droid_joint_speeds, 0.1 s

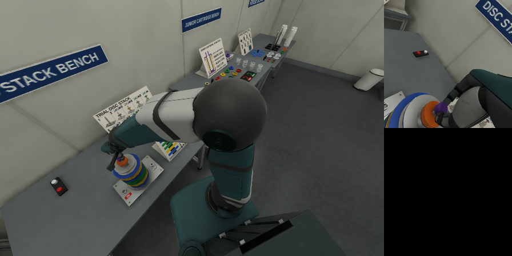R joints -49 7 125 11 0, 366 374 305, 0 0 -100, 66 75 0, 8, tips 15 31 124, 15 63 126, 7 44 65. Torso joints 685. Base. Camera 11 148 850, 58 -21 -79, -34 -94 0

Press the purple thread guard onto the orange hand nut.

[0.00, 0.02, 0.00, 0.00, -0.01, 1.00, 0.000, 0.000, 0.000, 0.000, 0.000, 0.000, 0.000, 0.000, 0.000, 0.000, 0.000, 0.000, 0.00]
